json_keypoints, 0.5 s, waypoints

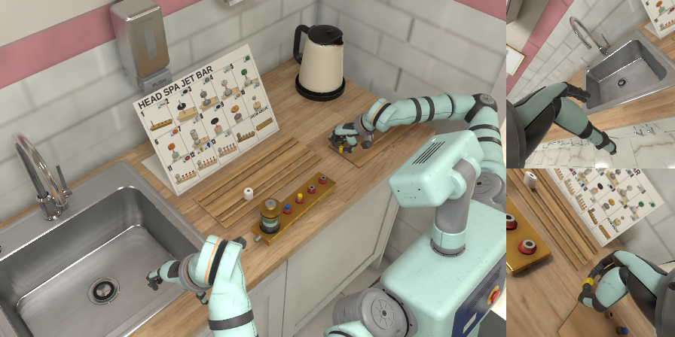R 513 -216 65, 0 0 -100, 98 19 0, 4, tips 15 27 90, 15 49 91, 6 38 53. L 356 478 273, 0 1 -100, -91 -42 -1, 81, tips 13 10 103, 18 -89 104, 3 -90 105. Base. Camera -89 690 1118, 50 -46 -73, -68 -73 -1
{"right": {"points": [512.9, -215.8, 184.7, 501.1, -218.0, 64.7, 524.7, -213.4, 64.7], "thumb": [14.8, 26.5, 90.1], "index": [15.3, 48.5, 91.4], "middle": [5.7, 38.0, 52.5]}, "left": {"points": [355.5, 476.8, 392.6, 310.3, 456.6, 272.2, 401.7, 498.8, 272.9], "thumb": [12.7, 10.3, 103.3], "index": [17.8, -89.0, 104.3], "middle": [3.4, -89.5, 105.2]}, "base": [0.0, 0.0, 0.000]}

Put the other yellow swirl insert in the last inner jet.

{"right": {"points": [495.3, -102.9, 190.5, 485.7, -107.2, 70.6, 503.0, -97.3, 70.5], "thumb": [15.5, 33.4, 87.3], "index": [16.6, 40.9, 87.4], "middle": [5.7, 37.5, 53.0]}, "left": {"points": [355.6, 477.5, 392.1, 310.5, 457.2, 271.7, 401.9, 499.3, 272.4]}, "base": [0.1, 0.1, 0.000]}
